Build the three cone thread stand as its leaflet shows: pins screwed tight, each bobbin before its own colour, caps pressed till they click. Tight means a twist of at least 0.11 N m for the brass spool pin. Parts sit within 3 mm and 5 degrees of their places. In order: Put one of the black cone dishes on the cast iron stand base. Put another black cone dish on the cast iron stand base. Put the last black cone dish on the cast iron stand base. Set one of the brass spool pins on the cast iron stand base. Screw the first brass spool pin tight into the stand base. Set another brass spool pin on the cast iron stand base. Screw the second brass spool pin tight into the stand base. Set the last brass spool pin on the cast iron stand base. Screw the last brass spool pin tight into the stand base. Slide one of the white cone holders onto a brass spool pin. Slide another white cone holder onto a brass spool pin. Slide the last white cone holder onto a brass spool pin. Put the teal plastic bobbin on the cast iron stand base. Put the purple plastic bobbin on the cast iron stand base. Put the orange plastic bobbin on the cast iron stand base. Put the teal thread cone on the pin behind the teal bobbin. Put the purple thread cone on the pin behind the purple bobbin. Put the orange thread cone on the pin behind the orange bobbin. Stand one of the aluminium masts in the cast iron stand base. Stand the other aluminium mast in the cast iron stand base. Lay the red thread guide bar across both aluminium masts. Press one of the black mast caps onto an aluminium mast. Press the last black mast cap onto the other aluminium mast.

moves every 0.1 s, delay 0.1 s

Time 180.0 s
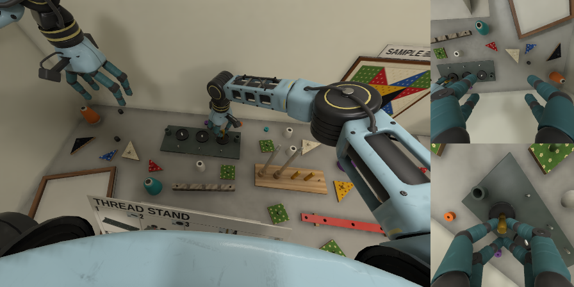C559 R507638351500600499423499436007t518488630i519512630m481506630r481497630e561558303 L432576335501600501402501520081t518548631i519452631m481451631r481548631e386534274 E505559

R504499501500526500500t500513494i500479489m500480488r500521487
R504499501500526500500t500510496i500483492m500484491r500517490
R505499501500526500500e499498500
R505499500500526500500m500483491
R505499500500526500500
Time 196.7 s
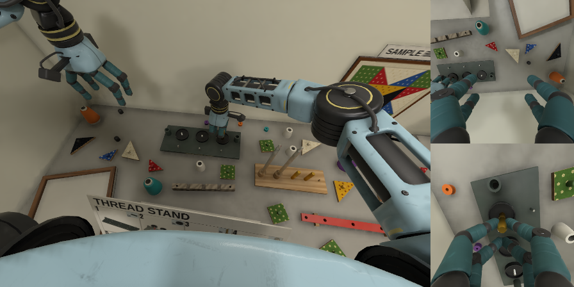C559 R506638349500600499464499407007t519489630i519512630m481504631r481495630e561558303 L432576335501600501402501520081t518548631i519452631m481451631r481548631e386534274 E505559

R502499503500526500500e497498499
R503499503500527500500e497498500
R503499503500527500500e497499500
R503499503501527500500
R504499503501526500500
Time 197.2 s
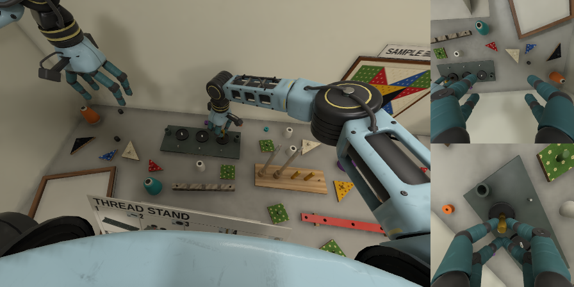C559 R506638350500600499433499425007t519489630i519511630m481504630r481495630e560557303 L432576335501600501402501520081t518548631i519452631m481451631r481548631e386534274 E505559

R504499502501526500500
R504499502500526500500
R504499502500526500500t500522488i500464475
R505499501500526500500
R505499501501526500500
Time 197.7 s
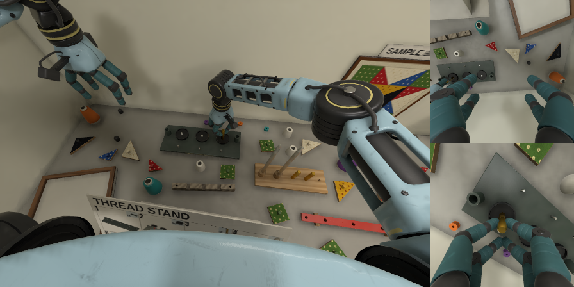C559 R507638352500600499412499453007t519488630i519511630m481504630r481495630e561558303 L432576335501600501402501520081t518548631i519452631m481451631r481548631e386534274 E505559

R505499501501526500500
R505499501500526500500e499498500
R505499501500526500500
R506499500500527500500
R506499500501527500500
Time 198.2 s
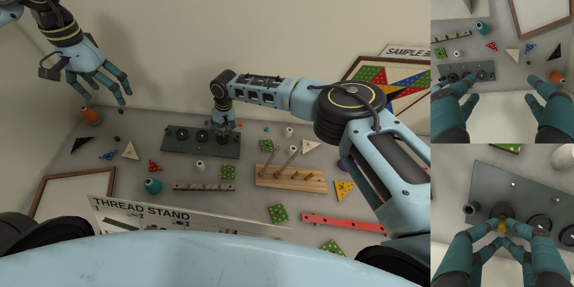C559 R509638352500600499401499486007t519488630i519511630m481504631r481495630e562557303 L432576335501600501402501520081t518548631i519452631m481451631r481548631e386534274 E505559

R506500500501527500500
R506500499500526500500
R506500499500526500500
R506500499500526500500
R506500498500526500500e502497500
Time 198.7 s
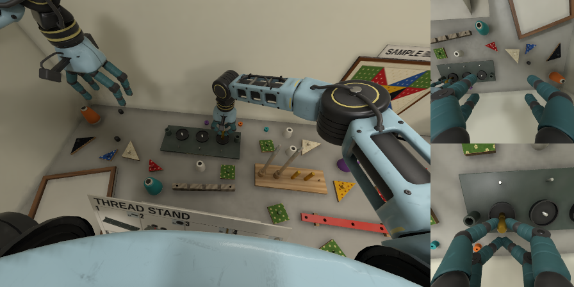C559 R510638353499600500402499522007t519488630i519511630m481504631r481495630e564558303 L432576335501600501402501520081t518548631i519452631m481451631r481548631e387534274 E505559

R506500498500526500500
R506500498500526500500
R505500498500527500500
R505499498500527500500
R505499497500526500500
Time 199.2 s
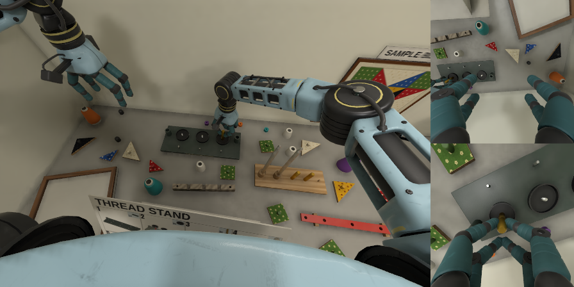C559 R512639352499600500416499554007t519488630i519511630m481504631r481495630e566557303 L432577335501600501402501520081t518548631i519452631m481451631r481548631e387534274 E505559

R505500497500526500500
R505500497500526500500
R505500496500526500500e502496501
R505500496500526500500t499522488i501465475
R505500496500527499500i501465475
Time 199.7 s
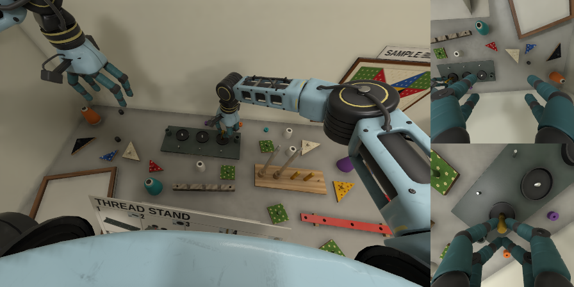C559 R513639351499600500440499580006t519488630i519511630m481504631r481495630e567556303 L432577335501600501402501520081t518548631i519452631m481451631r481548631e386534274 E505559

R505500496500527499500i501465475
R505500495500527499500i501465475
R504500495500526500500i501465475
R504500495500526500500i501465475
R504500495500526500500i501465475
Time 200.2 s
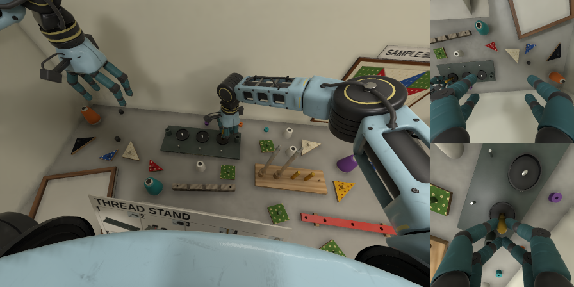C559 R514639350499600500471499596006t518488630i519511630m481504631r481495630e569555303 L432577335501600501402501520081t518548631i519452631m481451631r481548631e387534274 E505559

R504500495500526500500i501465475
R504500494500526500500i501465475e501496501
R503500494500526500500i501465475
R503500494500527499500i501464475
R503500494500527499500i501464475
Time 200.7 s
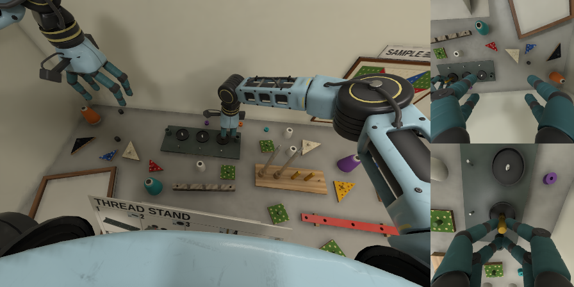C559 R514638349499600501506499600007t518488630i519511630m481504631r481495630e570553303 L432577335501600501402501520081t518548631i519452631m481451631r481548631e387534274 E505559

R503500494500526499500i501464475
R503500495500522500500i501464475
R503500496i501464475
Ri501464475
Ri501465475
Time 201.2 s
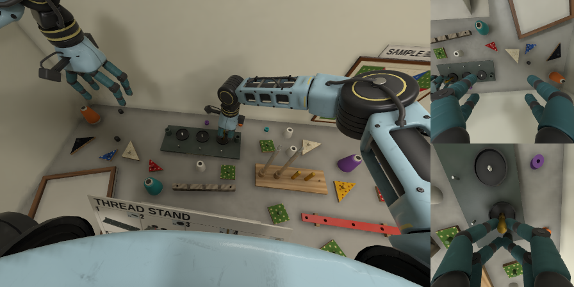C559 R514638348500600501535499594007t518488630i519511630m481504631r481495630e571553303 L432576335501600501402501520081t518548631i519452631m481451631r481548631e387534274 E505559

Ri501465475
Ri501464475
Ri501464475
R503500497500504500500
R502500496500512500500
R502500495500519500500
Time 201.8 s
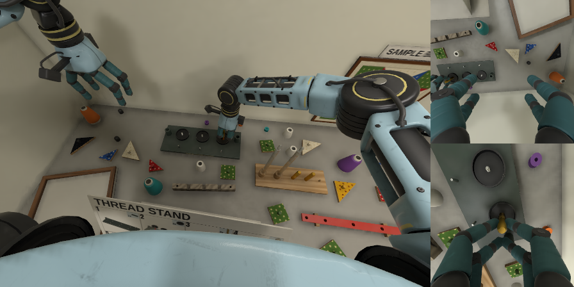C559 R514638347499600501538499593007t518488630i519511630m481504631r481495630e571553303 L432576335501600501402501520081t518548631i519452631m481451631r481548631e387534274 E505559

R501499495500523499500
R500499495499525499500e496498500
R500499495499526499500e494497501
R500499494500526500500
R499499494500527500500
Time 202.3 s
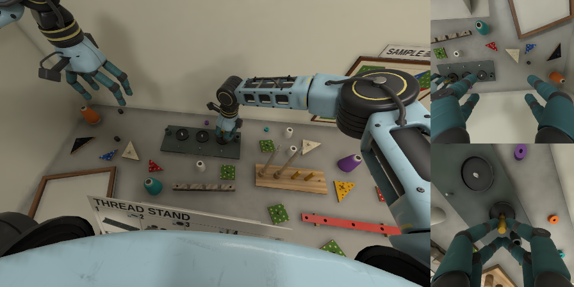C559 R514638346500600501564499577006t518488630i519511630m481504631r481495630e570552303 L432576335501600501402501520081t518548631i519452631m481451631r481548631e387534274 E505559

R499499494500526500500
R499499495500526500500
R499499495500526500500
R498499495500526500500
R498499495500526500500
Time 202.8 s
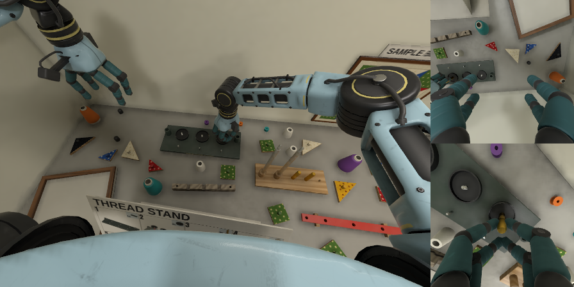C559 R513638345501600501587499550007t518488630i519511630m481504631r481495630e569551303 L432576335501600501402501520081t518548631i519452631m481451631r481548631e387534274 E505559

R498499495500526500500
R498499496500526500500e495497500
R497499496500526500500
R497499496500526500500
R497499496500526500500
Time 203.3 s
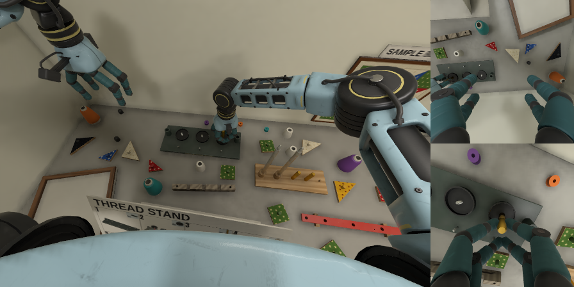C559 R511639344501600501599499517006t518488630i519511630m481504630r481495630e568551303 L432577335501600501402501520081t518548631i519452631m481451631r481548631e386534273 E505559

R497499497500526500500
R497499497500524500500
R497499497500521500500
R498499497500517500500
R499499497500512500500
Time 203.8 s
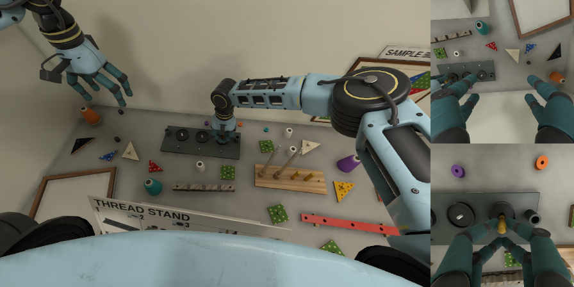C559 R510639344501600500599499484006t518488630i519511630m481504631r481495630e566552303 L432577335501600501402501520081t518548631i519452631m481451631r481548631e386534273 E505559

hold
R500499497
hold
hold
Rt500517492i501471482m500471481r500529481
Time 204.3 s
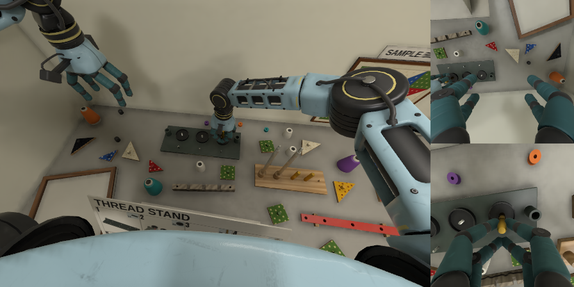C559 R510639344501600500597499476008t518488630i519512631m481505631r481494631e566552303 L432577335501600501402501520081t518548631i519452631m481451631r481548631e386534274 E505559

Rt500506498i500489496m500489495r500511495
Rt500499500i500501500m500501500r500499500
Rt500497500i500503500m500503500r500497500
Rt500495500i500505500m500505500r500495500
Rt500492501i500508500m500512500r500488500
hold
Rt500498501i500503501m500509500
Rt500499500i500502500m500507500r500494500
